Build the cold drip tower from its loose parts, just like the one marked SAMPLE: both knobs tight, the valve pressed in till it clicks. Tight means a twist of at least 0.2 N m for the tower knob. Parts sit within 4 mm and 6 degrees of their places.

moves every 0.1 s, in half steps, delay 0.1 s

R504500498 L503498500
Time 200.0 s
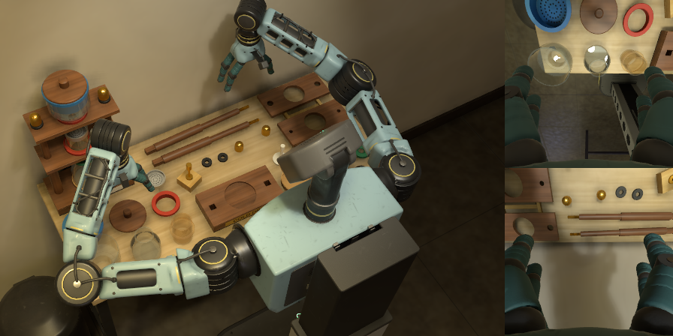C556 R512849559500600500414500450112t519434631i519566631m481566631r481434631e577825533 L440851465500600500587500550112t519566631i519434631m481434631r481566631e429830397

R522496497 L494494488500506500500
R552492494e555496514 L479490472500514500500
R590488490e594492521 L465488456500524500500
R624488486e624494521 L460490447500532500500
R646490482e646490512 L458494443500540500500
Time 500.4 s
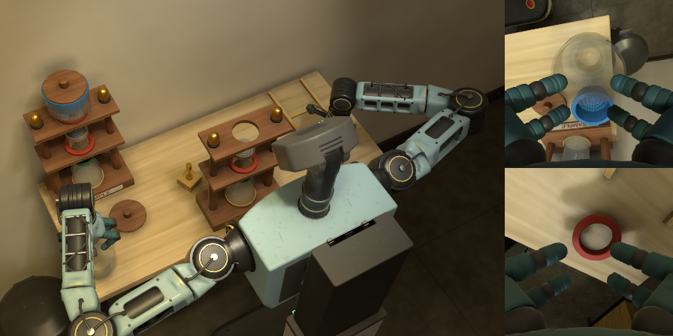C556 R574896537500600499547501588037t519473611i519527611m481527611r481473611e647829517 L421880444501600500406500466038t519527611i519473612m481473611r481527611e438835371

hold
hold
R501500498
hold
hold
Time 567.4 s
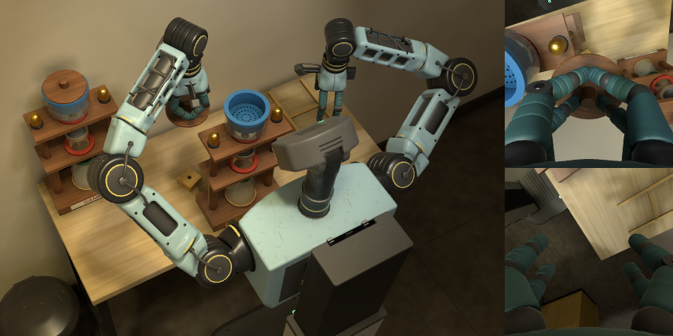C556 R561833526500600500499500600083t519450631i519549631m481549631r481451631e632806524 L480804493500600500403500477000t519505629i519496630m481484630r481515630e448783432

L634470504501530498500e573468545
L630500516501528498500e569480549
L616522524501524498500e557492549
L586528523501518498500e543498541
L552522514e524500526
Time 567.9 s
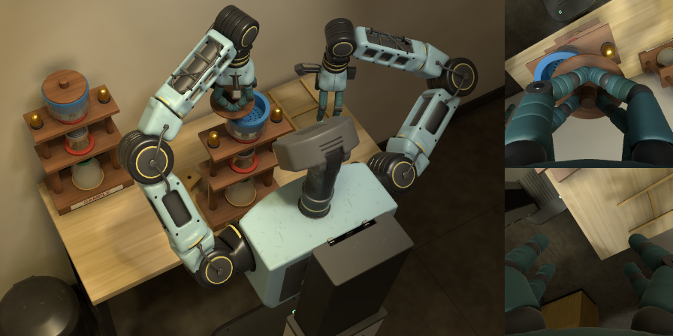C556 R561833526500600500499500600083t519450631i519549631m481549631r481451631e632806524 L505798494499600500400499495000t519505629i519496630m481484630r481515630e462776440

hold
hold
hold
hold
hold
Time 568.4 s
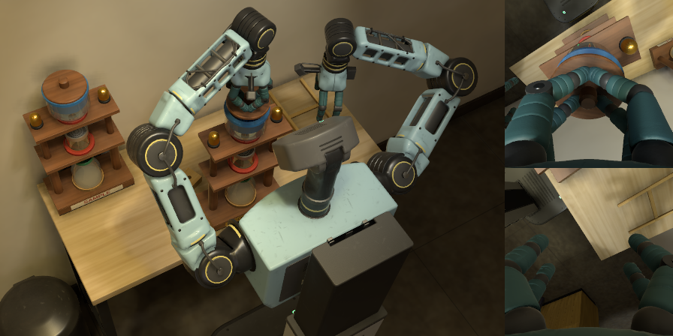C556 R561833526500600500499500600083t519450631i519549631m481549631r481451631e632806524 L511801496500600500400500500000t519505629i519496630m481484630r481515630e465776443

hold
L499500497500500500500
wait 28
L497502498
L497504498498500499500
L496506500
L496508500497500501500
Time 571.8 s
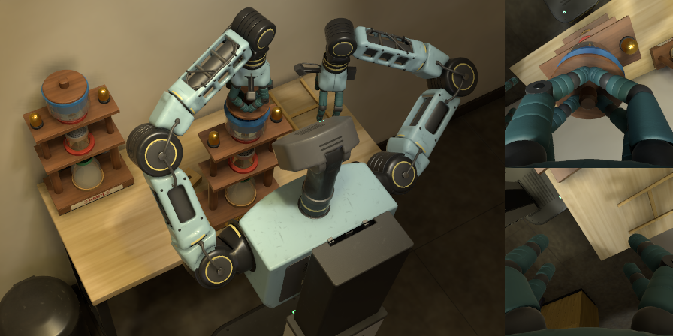C556 R561833526500600500499500600083t519450631i519549631m481549631r481451631e632806524 L511801497500600500400500500000t519505629i519496630m481484630r481515630e465776444

L496512500
L498516499
L499518497
L500518496
L499514495
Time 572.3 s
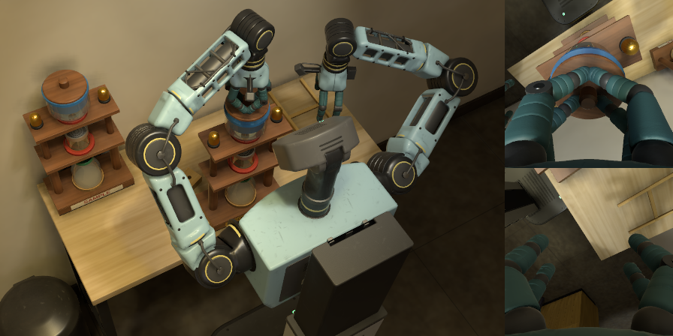C556 R561833526500600500499500600083t519450631i519549631m481549631r481451631e632806524 L511804497500600499400500500000t519505629i519496630m481484630r481515630e464777444

hold
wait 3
L499498497
hold
hold
hold
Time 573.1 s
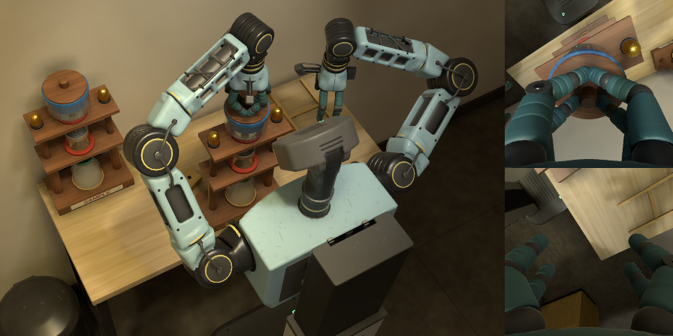C556 R561833526500600500499500600083t519450631i519549631m481549631r481451631e632806524 L511805497500600499400500500000t519505629i519496630m481484630r481515630e463778444

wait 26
Lt500488493i500522485m500525487r500475487
Lt500504499i500501496m500509496r500492496
Lt500517501i500482500m500493500r500508500
Lt500519502i500478502m500490501r500511501
Lm500489501r500512501
Lm500494501r500507501
Lr500503500
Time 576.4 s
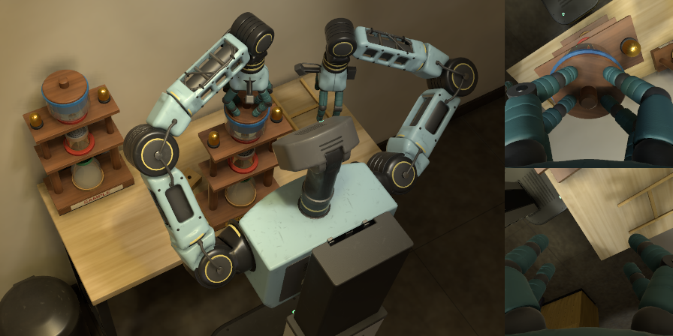C556 R561833526500600500499500600083t519450631i519549631m481549631r481451631e632806524 L511805497500600499400500500025t519522631i519481631m481477631r481522631e463778444

hold
Lr500499500
Lm500501500
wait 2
L499484497
L498464496
L476440493500492500500
L446426489500482500500e509482477
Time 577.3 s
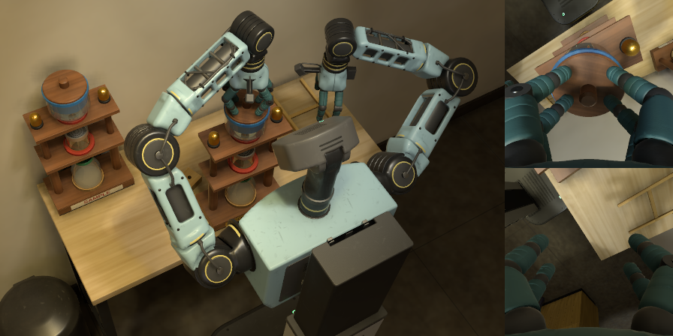C556 R561833526500600500499500600083t519450631i519549631m481549631r481451631e632806524 L511803497500600499400500500036t519526631i519474631m481474631r481526631e464777445

L411436485500474500500e490482457
L387458480502468501500e475484444
L374484478502462501500e456496440
L370502477502458501500e447508444
L369516479502454501500e442516448
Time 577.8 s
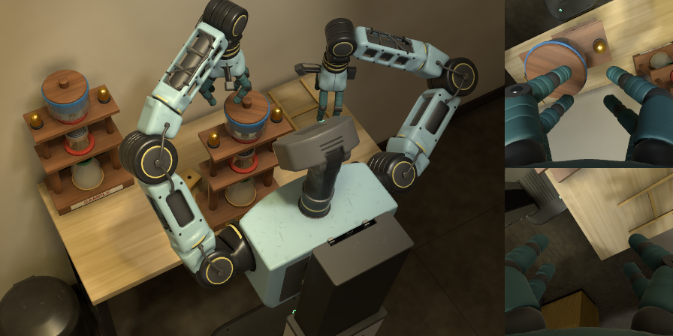C556 R561833526500600500499500600083t519450631i519549631m481549631r481451631e632806524 L495793495500600499401500483036t519526631i519474631m481474631r481526631e462775437

L369524479500454500500e440524451
L378526480500456500500e446524457
L393524481499464502500e456524465
L425518486501474503500e470518476
L457512491e485510486
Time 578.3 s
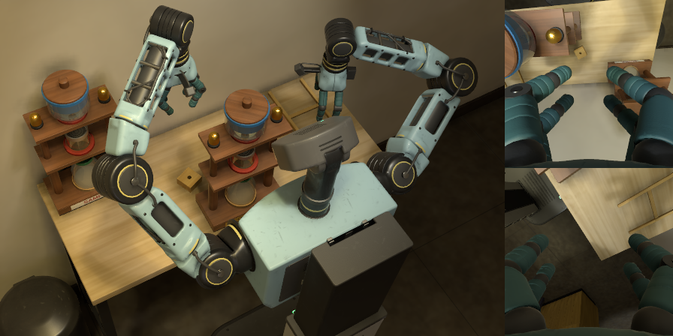C556 R561833526500600500499500600083t519450631i519549631m481549631r481451631e632806524 L471797492501600500410501456036t519526631i519474631m481474631r481526631e451779428

hold
hold
hold
hold
hold
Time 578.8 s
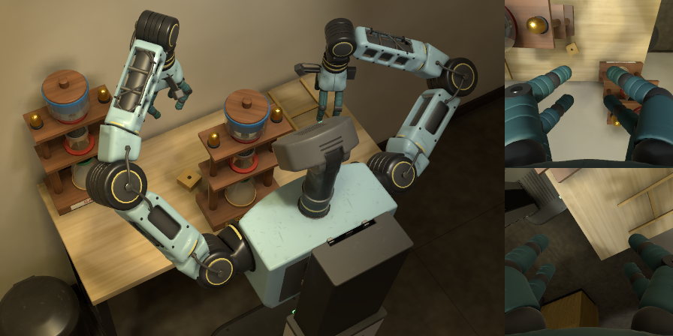C556 R561833526500600500499500600083t519450631i519549631m481549631r481451631e632806524 L465798491500600500413500450036t519526631i519474631m481474631r481526631e449780426

hold
L502498497
hold
hold
L500500496
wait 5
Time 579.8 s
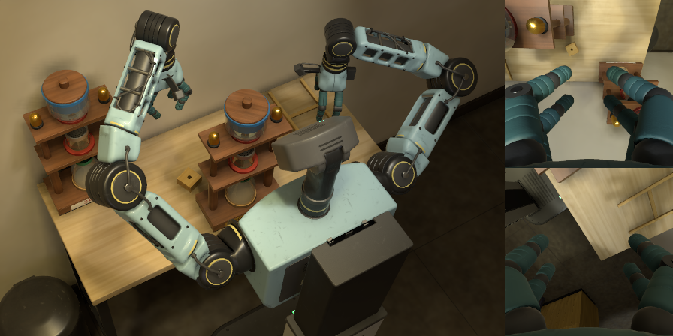C556 R561833526500600500499500600083t519450631i519549631m481549631r481451631e632806524 L465798491500600500413500450036t519526631i519474631m481474631r481526631e449780425

hold
hold
hold
hold
hold
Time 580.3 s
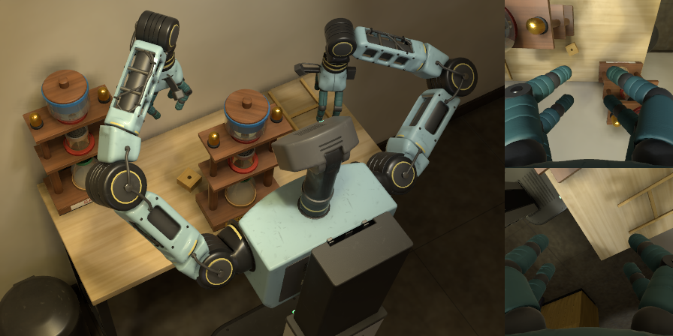C556 R561833526500600500499500600083t519450631i519549631m481549631r481451631e632806524 L465798491500600500413500450036t519526631i519474631m481474631r481526631e449780425

done
